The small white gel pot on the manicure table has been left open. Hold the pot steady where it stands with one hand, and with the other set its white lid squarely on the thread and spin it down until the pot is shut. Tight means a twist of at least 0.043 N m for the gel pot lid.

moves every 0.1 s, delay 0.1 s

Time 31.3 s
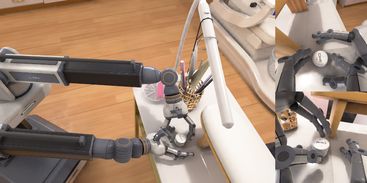C554 R542688322590534527535482408108t500440645i512573647m488558646e462666308 L542685323519571432402516489052t500535645i512466646m488466647e505643369

R473486491t500499500i500494499 L482479506
R466482490t500502500i500494499 L473478509
R463481489i500494499 L467481511
R465482489i500494500 L467484511
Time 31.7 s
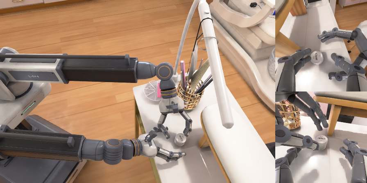C554 R532684320590534527535482408106t500439645i512565647m488558646e452662305 L536678326519571432402516489052t500535645i512466646m488466647e499637371

R468483489i500495500 L469486511
R475486492 L476489508
R483490495 L483492506
R491495497 L491495503
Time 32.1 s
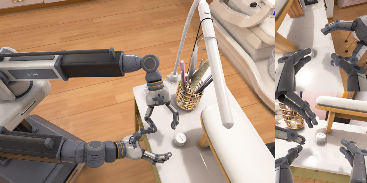C554 R519678316590534527535482408101t500441645i512559646m488558646e439657302 L524673330520571432402516488052t500535645i512466646m488466647e487633375

R496497499 L496497501
hold
R499498500
hold
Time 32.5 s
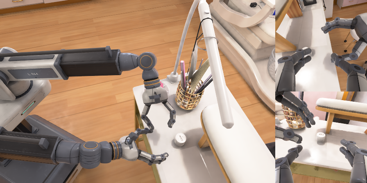C554 R517677315590535527535482408100t500441645i512559646m488558646e437656302 L522672331520571432402516488052t500535645i512466646m488466647e485632375

hold
hold
hold
hold
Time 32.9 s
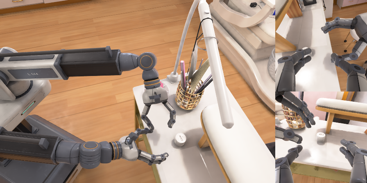C554 R517677315590535527535482408100t500441645i512559646m488558646e437656302 L522672331519571432402516489052t500535645i512466646m488466647e485632375

hold
hold
hold
hold
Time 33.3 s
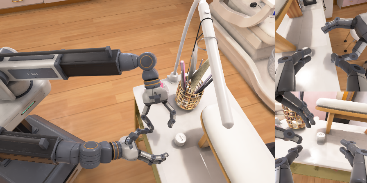C554 R517677315590535527535482408100t500441645i512559646m488558646e437656302 L522672331519571432402516489052t500535645i512466646m488466647e485632375

done
